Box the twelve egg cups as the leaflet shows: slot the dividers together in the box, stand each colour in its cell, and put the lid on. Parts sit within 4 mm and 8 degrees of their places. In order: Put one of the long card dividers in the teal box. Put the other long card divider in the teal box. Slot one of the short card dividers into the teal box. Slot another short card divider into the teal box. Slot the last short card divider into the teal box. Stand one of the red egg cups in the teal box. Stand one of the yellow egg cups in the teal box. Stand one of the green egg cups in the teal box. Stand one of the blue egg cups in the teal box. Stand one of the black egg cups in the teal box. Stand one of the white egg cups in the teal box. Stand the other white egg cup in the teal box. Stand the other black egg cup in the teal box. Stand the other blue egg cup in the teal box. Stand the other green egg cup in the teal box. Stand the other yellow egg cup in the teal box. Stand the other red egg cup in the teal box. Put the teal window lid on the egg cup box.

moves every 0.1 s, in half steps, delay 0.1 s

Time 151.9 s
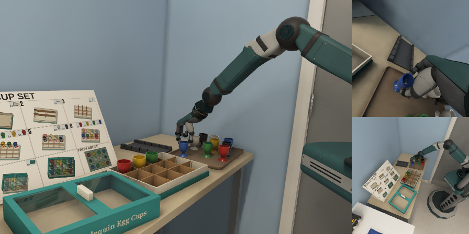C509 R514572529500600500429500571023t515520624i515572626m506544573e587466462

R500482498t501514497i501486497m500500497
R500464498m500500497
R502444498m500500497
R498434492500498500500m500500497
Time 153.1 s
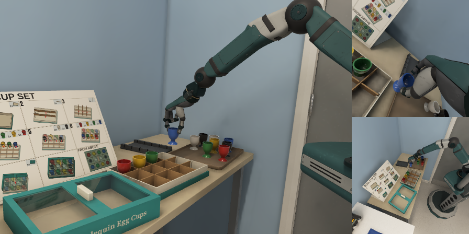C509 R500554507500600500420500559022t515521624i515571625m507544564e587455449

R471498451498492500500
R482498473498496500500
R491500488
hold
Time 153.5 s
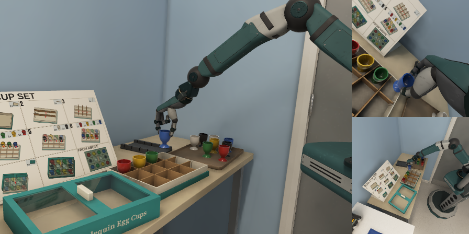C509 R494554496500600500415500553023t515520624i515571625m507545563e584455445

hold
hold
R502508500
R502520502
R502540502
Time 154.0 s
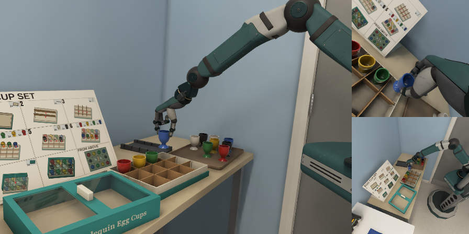C509 R494555496500600500415500553023t515520624i515571625m507545563e584455445

R502556500
R503556497
R503548497
R502536500
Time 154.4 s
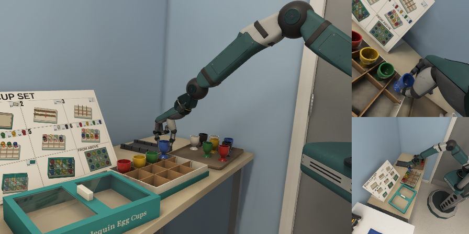C509 R494567495500600499415500553023t515520624i515571625m507545563e580461447

R502524500
R500512500
R502508500
hold
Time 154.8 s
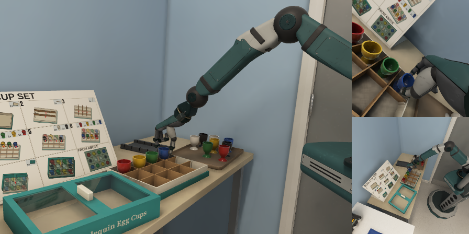C509 R494571495500600500415500553023t515520624i515571625m507545563e579463448

hold
hold
Rt500507499i501493499
Rt501500500i500499500
Rt500498500i500502500
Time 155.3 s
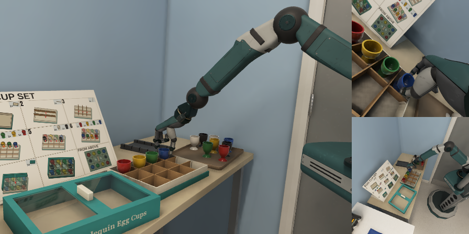C509 R495572495500600500415500553024t515520624i515572626m507545563e579463448

Rt500496500i500504500
Rt500492500i500509500m500499503
Ri501509500m500499507
Rt500496500i500505500m500498507
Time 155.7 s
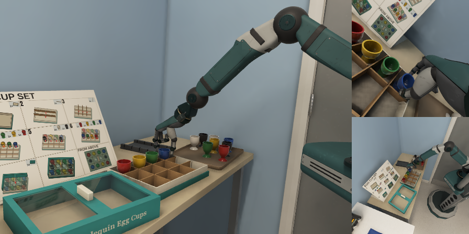C509 R495572495500600500415500553032t515514625i515578626m507544564e579463448

Rm500500506
R500494500m500500505
R500482500t500501500
R507470503
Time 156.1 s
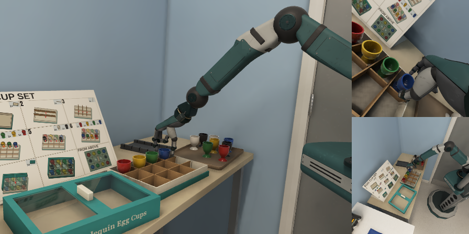C509 R494571495500600500415500553036t515512624i515581626m507543573e579462448

R519462512500504500500
R541466526498510500500
R568478540498516500500m500500501
R590490554498520500500
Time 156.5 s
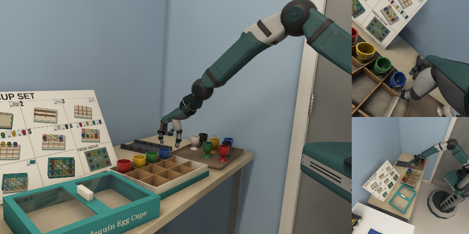C509 R501564499499600499418500557035t515512624i515581626m507543574e583457447

R596498563498522502500
R595500567498524502500
R595498569498524500500
R596500571498524500500
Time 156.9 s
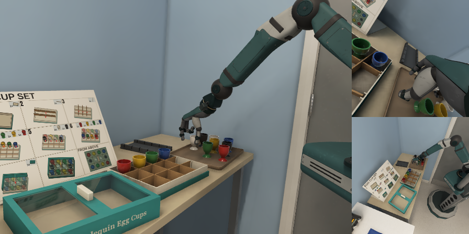C509 R523563514497600498431500572035t515512624i515581626m507543574e594451452

R595504569498524502500
R597504567498526502500
R599502566498526500500
R598500564498524500500
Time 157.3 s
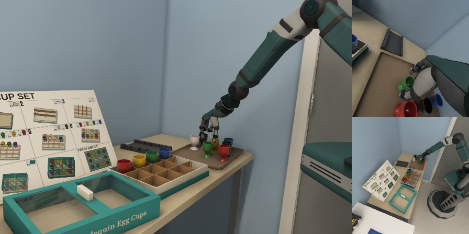C509 R543564528495600497446500584035t515512624i515581626m507543574e602450457

R596498563498524502500
R581498552500520502500
R557500536500514500500
R536500523500508500500
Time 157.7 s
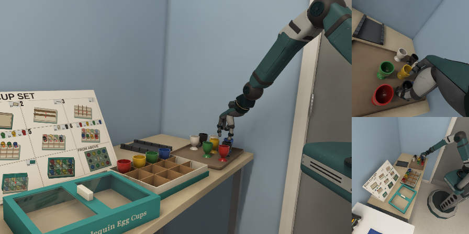C509 R558564537493600497458500591035t515512624i515581626m507543574e608449460

R517500511
hold
hold
hold
R502506500
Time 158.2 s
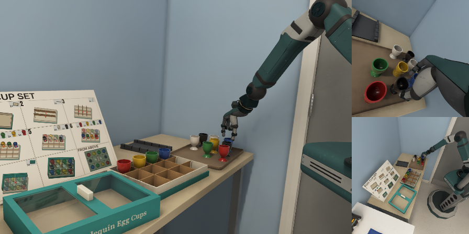C509 R561564539493600497460500592035t515512624i515581626m507543574e610449461

R502516500
R500528500
R498534498
R498530498
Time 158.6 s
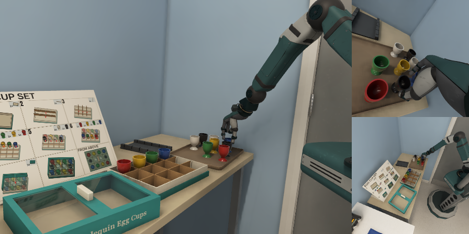C509 R561569539493600497460500592035t515512624i515581626m507543574e608452464

R500520500
hold
R502502500
hold
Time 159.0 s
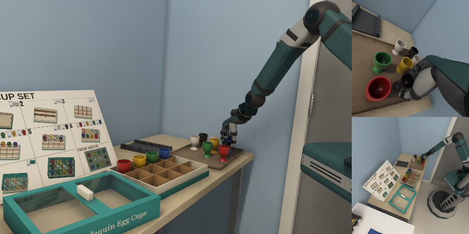C509 R561572539493600497460500592035t515512624i515581626m507543574e608453465

R500500500
Rt500505500i501495500
hold
Ri500495500
Rt500504500i500495500
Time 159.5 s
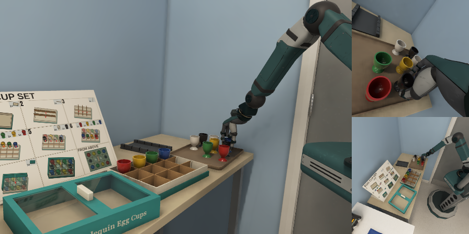C509 R561572539493600497460500592029t515516625i515577626m507543574e608453465

Rt500504500i500495500
Rt500504500i500494500
R500498500t500501500i500498500
R500488500t500505499i500494499m500500499
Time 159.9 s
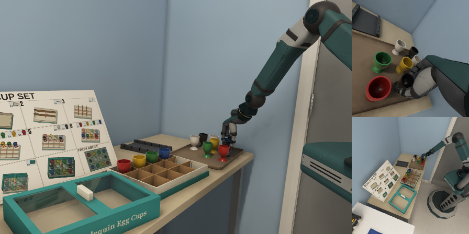C509 R561572539493600497460500592025t515518625i515573626m507543574e608453465

R500474502t500511498i501489498m500500497
R500450500t501514497i502487497
R500432498m500500497
R489432486500496500500t501514498i502486497m500500497
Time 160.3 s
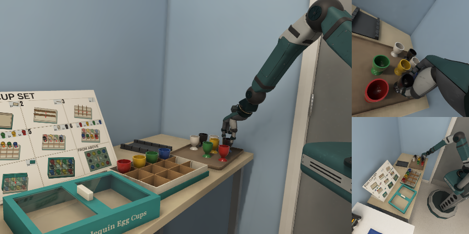C509 R561564539493600497460500592023t515520624i515572625m507543572e610448460

R473446471500492500500m500500497
R452468451498488500500m500500497
R436486434498484500500
R427498422500480500500m500500497
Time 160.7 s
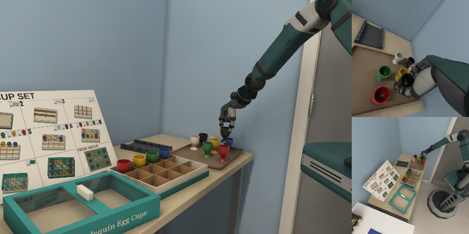C509 R554554531494600497454500589023t516520625i516572625m507544568e609444453

R422500417500478500500
R422502415500478500500m500500497
R424502416500478500500
R424502415498478500500
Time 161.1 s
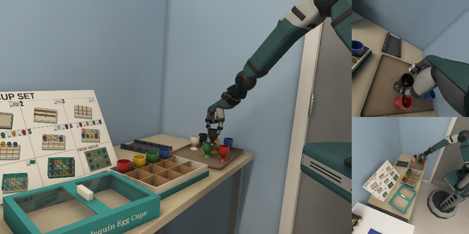C509 R540554517494600496442500581023t516520625i516572625m507544565e605443448

R424500415498478500500t501514497i501486497m500501498
R426500414500478500500
R425502412500478500500
R425502412498478500500
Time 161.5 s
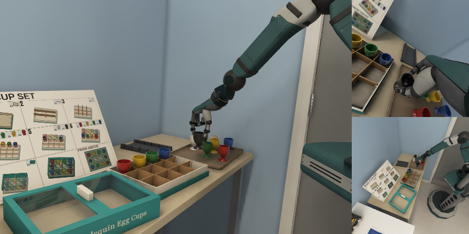C509 R523555497496600495427500569023t516520624i515572625m507544563e598443441

R423502413498480500500
R424500415500480502500
R426498414500478502500
R426494414500480500500
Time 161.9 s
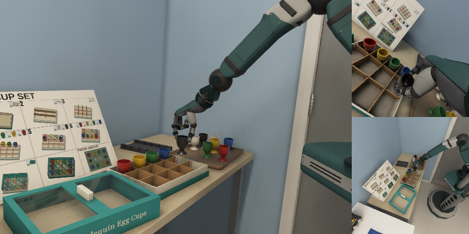C509 R509555481496600494419500558023t516520624i515572625m507545563e593444437

R427494412498480500500
R427496412500480500500
R426500414500482502500
R427502422500484502500
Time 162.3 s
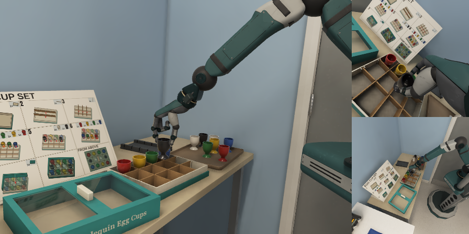C509 R491554461498600494410500543023t516520624i515572625m507545563e584448430

R433502429500484500500
R451500445500488500500
R471500463
R489500480498498502500
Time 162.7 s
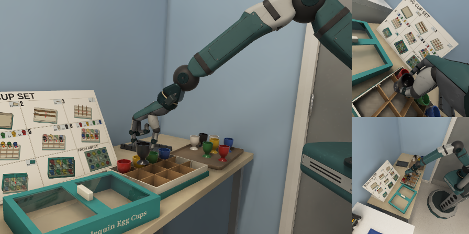C509 R479555449498600494406501534023t516520624i515572625m507545563e579452427

hold
R500498498
hold
R500500500
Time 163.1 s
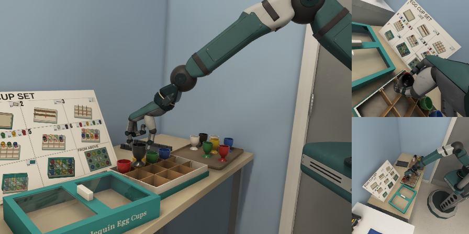C509 R478555447497600493406500534023t516520624i515572625m507545563e578453426

R502508498
R502520498
R502538500
R502554500
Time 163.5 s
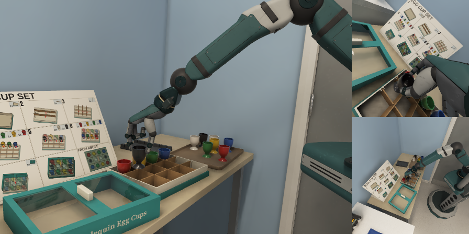C509 R478558446497600493406500534023t516520624i515572625m507545563e578454426

R502558500
R502550498
R502536498t500514497
R502524500
